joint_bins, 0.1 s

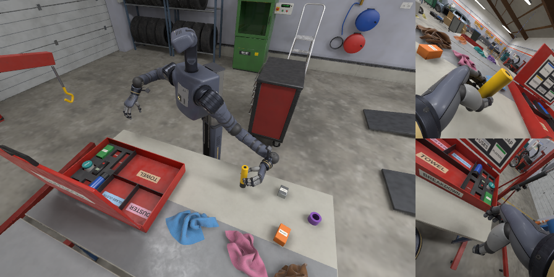R joints -20 66 16 144 59 -70 22, 365 -280 183, 0 0 -100, 92 39 0, 79, tips 15 -1 124, 21 94 126, 4 94 125, -13 95 122, -27 93 108. L joints -35 -3 92 88 119 -85 -15, 68 534 119, 86 -47 -22, -50 -86 -12, 28, tips 16 -24 124, 20 -67 125, 4 -68 125, -13 -66 122, -28 -65 110. Torso joints 754. Base. Camera 607 938 982, -43 -60 -67, -82 58 1

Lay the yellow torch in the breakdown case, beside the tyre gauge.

128 128 128 128 128 128 128 211 128 128 128 128 128 128 128 128 128 128 128 128 128 128 128 130 128 124 140 125 129 126 35 128 128 128 128 128 128 128 128 128 128 128 128 128 128 128 128 128 128 128
